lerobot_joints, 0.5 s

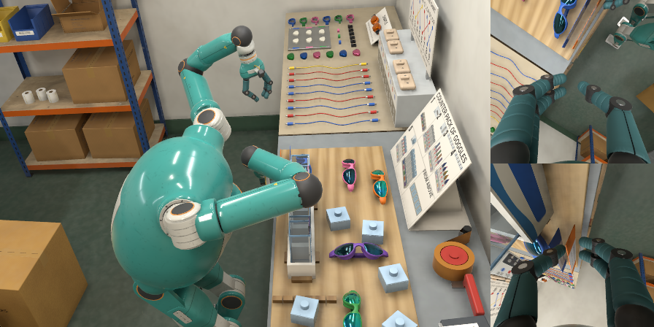R joints 123 16 -84 121 54 -66 -45, 284 220 52, 27 54 -80, -94 -3 -34, 19, tips 0 -18 145, 12 18 147, -12 18 147. L joints 126 139 -57 130 -53 112 -122, 228 422 269, 18 0 -98, -85 -50 -16, 16, tips 0 17 145, 12 -16 146, -12 -16 147. Torso joints 407. Base. Camera 421 -1213 1220, -13 79 -60, 99 9 -11
{"right_j1.pos": 123.1, "right_j2.pos": 15.7, "right_j3.pos": -84.2, "right_j4.pos": 120.8, "right_j5.pos": 54.4, "right_j6.pos": -66.3, "right_j7.pos": -44.6, "right_grip.pos": 15, "right_thumb_x.pos": 0.0, "right_thumb_y.pos": -18.5, "right_thumb_z.pos": 145.0, "right_index_x.pos": 11.5, "right_index_y.pos": 18.0, "right_index_z.pos": 146.5, "right_middle_x.pos": -11.5, "right_middle_y.pos": 17.5, "right_middle_z.pos": 146.8, "left_j1.pos": 126.2, "left_j2.pos": 139.3, "left_j3.pos": -57.5, "left_j4.pos": 129.9, "left_j5.pos": -52.8, "left_j6.pos": 111.7, "left_j7.pos": -121.7, "left_grip.pos": 13, "left_thumb_x.pos": 0.0, "left_thumb_y.pos": 17.1, "left_thumb_z.pos": 145.0, "left_index_x.pos": 11.5, "left_index_y.pos": -16.5, "left_index_z.pos": 146.2, "left_middle_x.pos": -11.5, "left_middle_y.pos": -16.3, "left_middle_z.pos": 146.5, "t1.pos": 407.1, "forward.pos": 0.0, "left.pos": 0.0, "turn_left.pos": 0.0}

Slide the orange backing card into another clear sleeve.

{"right_j1.pos": 122.2, "right_j2.pos": 15.1, "right_j3.pos": -85.2, "right_j4.pos": 120.9, "right_j5.pos": 52.7, "right_j6.pos": -66.5, "right_j7.pos": -43.8, "right_grip.pos": 9, "right_thumb_x.pos": 0.0, "right_thumb_y.pos": -14.5, "right_thumb_z.pos": 145.0, "right_index_x.pos": 11.5, "right_index_y.pos": 13.0, "right_index_z.pos": 146.5, "right_middle_x.pos": -11.5, "right_middle_y.pos": 12.5, "right_middle_z.pos": 146.8, "left_j1.pos": 126.2, "left_j2.pos": 139.3, "left_j3.pos": -57.5, "left_j4.pos": 129.9, "left_j5.pos": -52.8, "left_j6.pos": 111.7, "left_j7.pos": -121.7, "left_grip.pos": 13, "left_thumb_x.pos": 0.0, "left_thumb_y.pos": 17.2, "left_thumb_z.pos": 145.0, "left_index_x.pos": 11.5, "left_index_y.pos": -15.8, "left_index_z.pos": 146.2, "left_middle_x.pos": -11.5, "left_middle_y.pos": -16.0, "left_middle_z.pos": 146.5, "t1.pos": 407.1, "forward.pos": -0.2, "left.pos": -0.2, "turn_left.pos": 0.0}
